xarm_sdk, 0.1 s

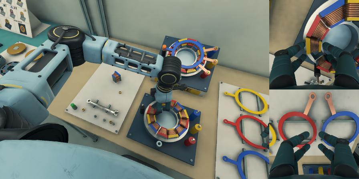R 387 -395 967, 0 0 -100, -100 0 0, 21, tips 19 -19 131, 19 19 131, -19 18 131, -19 -19 131. L 402 23 939, 1 -1 -100, -86 -50 0, 41, tips 18 28 131, 19 -29 131, -19 -28 131, -19 43 131. Base. Camera 118 25 1447, 51 21 -83, 38 -93 0
right.set_servo_cartesian([387.3, -395.1, 966.6, -179.8, 0.0, -90.3])
right.set_gripper_position(162)
right.move_thumb(18.6, -18.8, 131.3)
right.move_index(18.6, 18.7, 130.7)
right.move_middle(-18.6, 18.2, 131.2)
right.move_ring(-18.6, -18.5, 131.2)
left.set_servo_cartesian([401.8, 22.6, 938.8, -179.7, -0.6, -59.8])
left.set_gripper_position(312)
left.move_thumb(18.1, 28.1, 130.9)
left.move_index(18.6, -29.0, 131.1)
left.move_middle(-18.6, -28.5, 131.0)
left.move_ring(-18.6, 43.1, 131.1)
base.move(0.0, 0.0, 0.0)

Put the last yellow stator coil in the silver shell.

right.set_servo_cartesian([387.9, -395.5, 966.1, -179.9, 0.0, -90.3])
right.move_thumb(18.5, -17.9, 130.5)
right.move_index(18.6, 18.5, 131.2)
right.move_middle(-18.6, 18.2, 131.5)
right.move_ring(-18.6, -19.1, 130.8)
left.set_servo_cartesian([403.9, 21.9, 945.2, -179.7, -0.6, -59.9])
left.set_gripper_position(308)
left.move_thumb(18.1, 28.0, 131.0)
left.move_index(18.6, -28.2, 131.1)
left.move_middle(-18.6, -28.1, 131.4)
left.move_ring(-18.6, 29.1, 131.1)
base.move(0.1, 0.0, 0.0)
